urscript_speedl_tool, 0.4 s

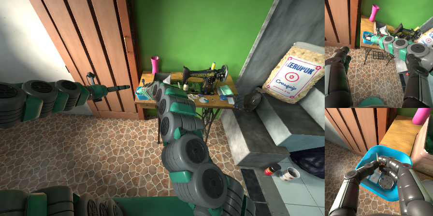R -165 658 851, -34 56 75, 91 0 41, 0, tips 0 -8 144, 12 7 146, -12 7 145. L -238 405 528, 37 50 79, 91 -36 -20, 126, tips 0 75 145, 12 -74 147, -12 -74 147. Camera 1493, 0 71 70, 100 0 0

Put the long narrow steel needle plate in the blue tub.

speedl(in_tool([-0.015, 0.001, 0.014, 0.00, 0.00, 0.00]), a=5) # right
rq_move(255) # right
set_thumb([0.000, -0.022, 0.009]) # right
set_index([0.000, 0.023, 0.009]) # right
set_middle([0.000, 0.021, 0.009]) # right
speedl(in_tool([0.000, 0.000, 0.000, 0.00, 0.00, 0.00]), a=5) # left
rq_move(0) # left
set_thumb([0.000, 0.000, 0.000]) # left
set_index([0.000, 0.000, 0.000]) # left
set_middle([0.000, 0.000, 0.000]) # left
